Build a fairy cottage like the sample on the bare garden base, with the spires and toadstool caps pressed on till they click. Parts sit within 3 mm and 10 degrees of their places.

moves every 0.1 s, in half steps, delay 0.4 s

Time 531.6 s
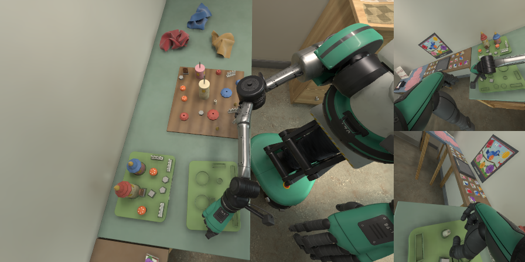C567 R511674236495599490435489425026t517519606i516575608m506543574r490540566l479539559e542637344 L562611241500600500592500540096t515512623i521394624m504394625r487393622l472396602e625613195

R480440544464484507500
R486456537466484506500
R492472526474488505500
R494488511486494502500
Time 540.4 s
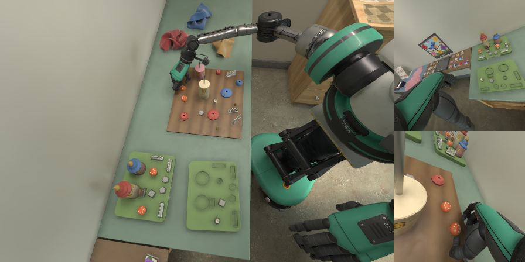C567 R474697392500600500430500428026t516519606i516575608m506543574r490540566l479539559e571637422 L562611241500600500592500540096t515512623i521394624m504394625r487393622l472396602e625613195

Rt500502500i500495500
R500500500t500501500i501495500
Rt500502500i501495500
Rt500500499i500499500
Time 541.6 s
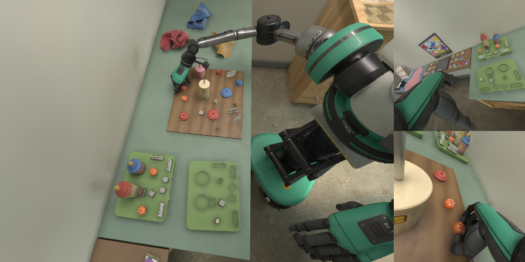C567 R474700392500600500430500428016t517525606i517567608m506543571r490540563l479540556e571639422 L562611241500600500592500540096t515512623i521394624m504394625r487393622l472396602e625613195

R510456472
R514452446m500500497r500501498l500501498
R518456422
R524464405
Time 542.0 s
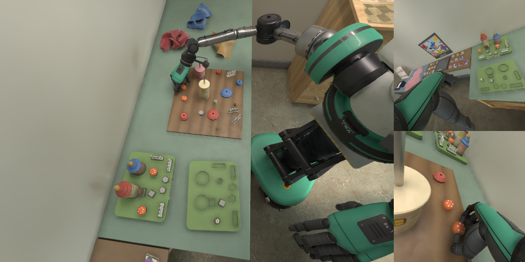C567 R474697391500600500430500428015t518525607i518567608m506544567r490540559l479540554e571637423 L562611241500600500592500540096t515512623i521394624m504394625r487393622l472396602e625613195

R525468397m500501499r500501499l500501499
R526474395
R525480393
R526484390r499501499
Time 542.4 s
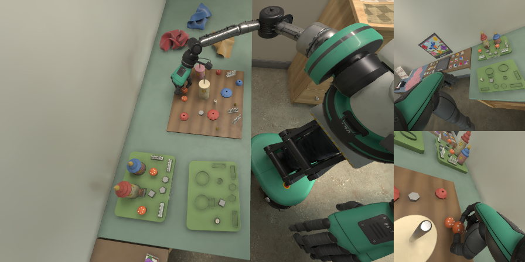C567 R478688377500600501430501428015t518525607i518567608m506544564r490541558l478541552e571632424 L562611241500600500592500540096t515512623i521394624m504394625r487393622l472396602e625613195

R526484390
R524484391
R524488391
R526490390
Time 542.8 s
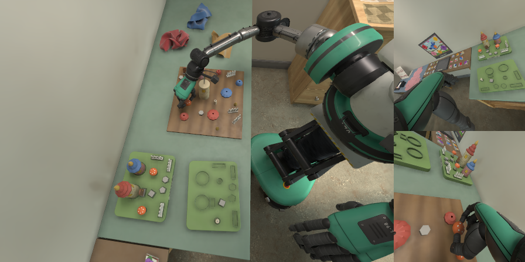C567 R483683354500600501430501428016t518525607i518567608m506544563r490542557l478542551e568637420 L562611241500600500592500540096t515512623i521394624m504394625r487393622l472396602e625613195

R526492390
R528494390
R531494391500498500500
R529494391
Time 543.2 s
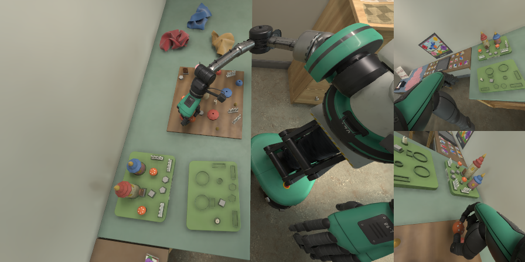C567 R489681331500600500430500428016t518525607i518567608m506544563r490542556l478542551e561646410 L562611241500600500592500540096t515512623i521394624m504394625r487393622l472396602e625613195

R527494392
R527496392e471512419
R527500392
R528500390
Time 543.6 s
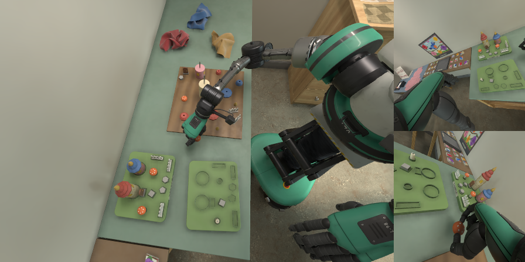C567 R495680308501600501431501428016t518525607i518567608m506544563r490542556l478542551e554653395 L562611241500600500592500540096t515512623i521394624m504394625r487393622l472396602e625613195

R528502390
R526502390
R526506390
R526506390
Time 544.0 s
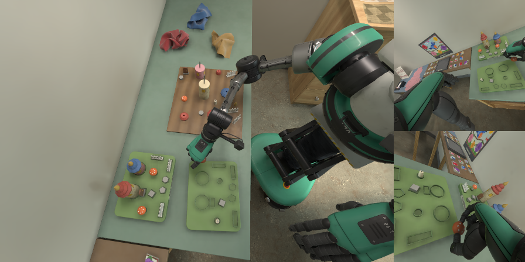C567 R500680286501600501431501428016t518525607i518567608m506544563r490542556l478542551e549655377 L562611241500600500592500540096t515512623i521394624m504394625r487393622l472396602e625613195

R525506393
R526508395
R526512399
R522516412e515478424
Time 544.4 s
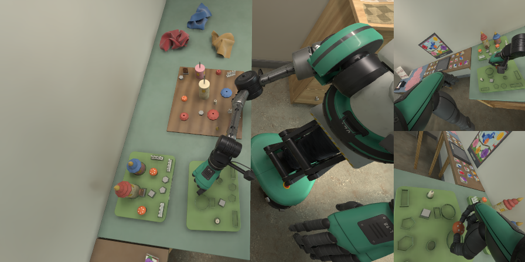C567 R506681262501600501431501428016t518525607i518567608m506544563r490542556l478542551e548655357 L562611241500600500592500540096t515512623i521394624m504394625r487393622l472396602e625613195

R516518427e514480437
R510516454
R506516478
R501510493
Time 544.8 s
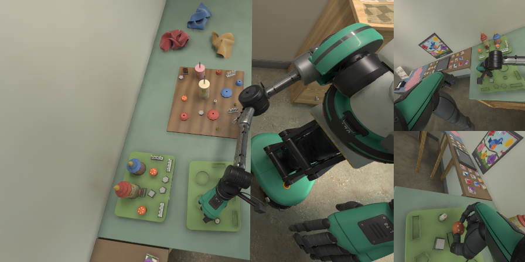C567 R511683241501600501431501428016t518525607i518567608m506544563r490542556l478542551e551652339 L562611241500600500592500540096t515512623i521394624m504394625r487393622l472396602e625613195

hold
R500500500
hold
hold
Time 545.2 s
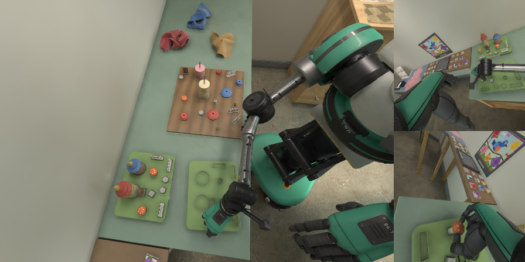C567 R512686235500600501431501428016t518525607i518567608m506544563r490542556l478542551e553651333 L562611241500600500592500540096t515512623i521394624m504394625r487393622l472396602e625613195

R500502500503496503500
R500506500504492505500
R502508499504492505500
R501510502503494503500
R500510500
R500512500
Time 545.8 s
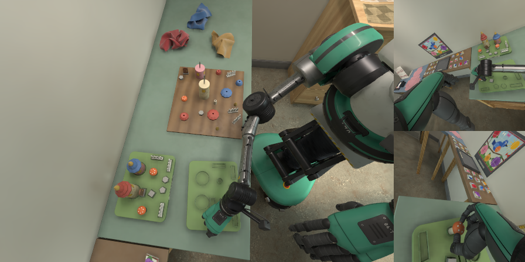C567 R512687235499600502432501426016t518525607i518567608m506544563r490542556l478542551e553650333 L562611241500600500592500540096t515512623i521394624m504394625r487393622l472396602e625613195

R502510499
R503508501
hold
hold
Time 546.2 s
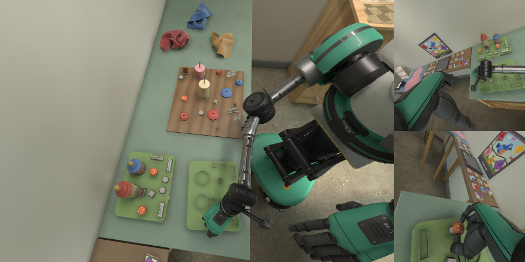C567 R512689235497600504435501424016t518525607i518567608m506544563r490542556l478542551e553651333 L562611241500600500592500540096t515512623i521394624m504394625r487393622l472396602e625613195

R500504500
hold
hold
R500500500
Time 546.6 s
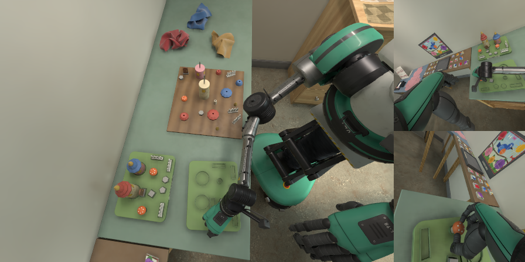C567 R512690235497600503435501424016t518526607i518567608m506544563r490542556l478542551e553651333 L562611241500600500592500540096t515512623i521394624m504394625r487393622l472396602e625613195

hold
hold
hold
hold
